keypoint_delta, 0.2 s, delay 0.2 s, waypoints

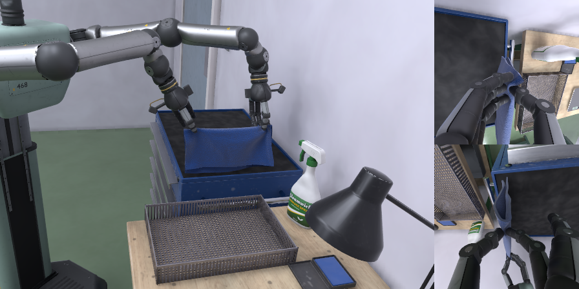R -45 484 1186, 51 86 6, -24 8 97, 1, tips 0 -13 145, 23 78 145, 0 6 147, -23 89 140. L 197 486 1254, 17 96 -24, 23 -27 -94, 3, tips 0 14 145, 23 2 145, 0 -7 146, -23 -1 145. Camera 725, 3 42 91, 100 -8 0

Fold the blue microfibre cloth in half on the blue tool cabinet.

R507498479500500489503501480t500510496i500500500m500485493r500501500 L507499472501499501503497492t500492497i500501499m500505499r500500500
